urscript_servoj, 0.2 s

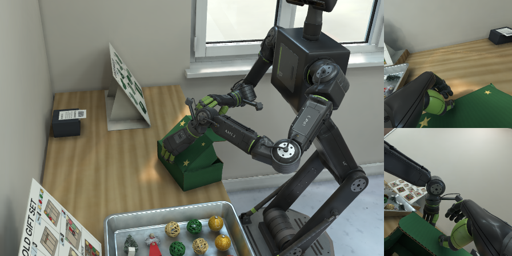R joints 22 16 -62 127 -36 -59 53, 428 67 1005, 71 33 -63, 57 26 78, 45, tips 15 17 125, 21 77 125, 4 77 126, -13 78 121, -28 80 110. L joints 51 36 -57 98 38 -67 74, 567 112 904, 3 -41 -91, -97 -23 7, 7, tips 15 -35 125, 21 -57 126, 4 -58 126, -12 -58 122, -28 -60 109. Torso joints 442. Base. Camera 802 1416 1791, -20 -84 -51, -98 22 2
servoj([0.3832, 0.2856, -1.0834, 2.2217, -0.6206, -1.0213, 0.9274]) # right
rq_move(136) # right
set_thumb([0.015, 0.017, 0.125]) # right
set_index([0.021, 0.077, 0.125]) # right
set_middle([0.004, 0.077, 0.126]) # right
set_ring([-0.013, 0.078, 0.121]) # right
set_little([-0.028, 0.080, 0.110]) # right
servoj([0.8863, 0.6218, -0.9896, 1.7057, 0.6574, -1.1745, 1.2990]) # left
rq_move(235) # left
set_thumb([0.015, -0.035, 0.125]) # left
set_index([0.021, -0.057, 0.126]) # left
set_middle([0.004, -0.058, 0.126]) # left
set_ring([-0.012, -0.058, 0.122]) # left
set_little([-0.028, -0.060, 0.109]) # left
set_torso([0.442])
set_base([0.000, 0.000, 0.0000])

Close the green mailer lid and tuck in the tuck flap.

servoj([0.3831, 0.2861, -1.0819, 2.2093, -0.6039, -1.0227, 0.9249]) # right
rq_move(133) # right
set_thumb([0.015, 0.015, 0.125]) # right
servoj([0.8847, 0.6210, -0.9903, 1.7027, 0.6558, -1.1708, 1.2984]) # left
rq_move(232) # left
set_thumb([0.015, -0.034, 0.125]) # left
set_index([0.021, -0.058, 0.126]) # left
set_base([0.000, 0.000, -0.0001])
